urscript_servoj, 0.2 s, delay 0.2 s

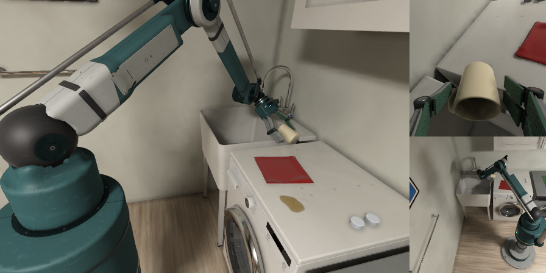R joints 51 63 134 -48 91 -70, 497 -929 901, -59 -46 -66, -42 88 -24, 112. Torso joints 266. Camera -435 -251 1431, 86 -20 -46, -22 -98 1
servoj([0.8859, 1.0959, 2.3457, -0.8441, 1.5815, -1.2284])
rq_move(80)
set_torso([0.266])

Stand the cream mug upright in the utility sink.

servoj([0.8868, 1.0963, 2.3486, -0.8454, 1.5778, -1.2270])
rq_move(155)
